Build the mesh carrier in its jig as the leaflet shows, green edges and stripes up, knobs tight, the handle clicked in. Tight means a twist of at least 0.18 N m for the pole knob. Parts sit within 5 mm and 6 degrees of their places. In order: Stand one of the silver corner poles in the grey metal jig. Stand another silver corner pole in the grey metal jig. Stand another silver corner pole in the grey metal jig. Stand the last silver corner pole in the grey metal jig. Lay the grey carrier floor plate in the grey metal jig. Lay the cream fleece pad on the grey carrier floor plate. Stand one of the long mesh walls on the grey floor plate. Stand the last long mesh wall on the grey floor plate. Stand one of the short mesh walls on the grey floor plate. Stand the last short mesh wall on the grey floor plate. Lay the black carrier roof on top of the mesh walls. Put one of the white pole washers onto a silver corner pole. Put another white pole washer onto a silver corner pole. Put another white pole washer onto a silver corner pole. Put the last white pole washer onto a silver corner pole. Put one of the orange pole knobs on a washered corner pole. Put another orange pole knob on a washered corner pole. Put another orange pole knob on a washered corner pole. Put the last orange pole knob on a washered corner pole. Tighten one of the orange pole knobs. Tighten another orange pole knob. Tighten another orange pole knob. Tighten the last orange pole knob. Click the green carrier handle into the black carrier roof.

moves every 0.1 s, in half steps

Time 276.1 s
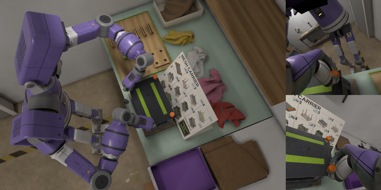C569 R489807323500600501598500478017t514530624i524562626m507563625r490542556e439768254 L467808379500600500583500556018t516470624i524438625m506437625r490457556e436754441

R498500501497570499500t501506499i499497499m500498499 L502498499500568500500t499494499i500503499m500503499r500500499
R496500502498524501500t500499500i500501500m500501500 L500500500502524499500t500501500i500499500m500500499r500501501
R496500502498464501500t500499500i500501500 L498500501502466499500t500501500m500499500
R498502501498416501500t500498500i500502500m500502500 L499500498502418499500t500501500i500498500m500498500e457500551
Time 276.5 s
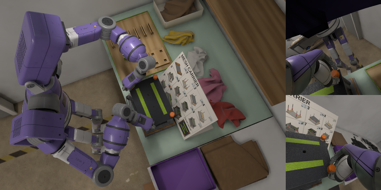C569 R489807323500600500597500477021t514528624i525564626m507564625r490542556e440772260 L467808379500600500583499555022t516473625i524437625m506436625r490458557e439754438

R497502499498392501500t500498500i500502500m500502500 L500500500500396500500t500502500i500498500m500498500
R497500499500388500500t500497500i500503500m500504500e474432415 L500500500498394501500t501503500i500496500m500497500
R500498500501388502500i500503500m500502500r500500501 L501500502498392501500
R500500500501394502500t501499500r500498505 L501500502499394498500t500501500m500498500r500501502
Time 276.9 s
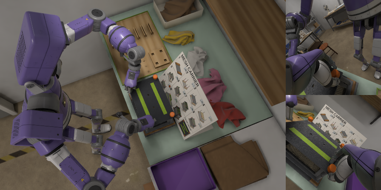C569 R488808323500600498583502556027t514525624i524568626m507568625r490542556e435759243 L467808379500600501518499598028t516475625i524433625m506433625r490458557e425754451

R500498500503400501500r500497506 L498500501499396498500r500501505
R502498499503412501500i499501500m500501501r500498506 L497500499497404499500t499499500i500499500r500501505
R504498498503412501500r500500505 L497500499497406499500r500501506
R502498499503412501500m500501500r500500504 L500500500499410498500r500501505
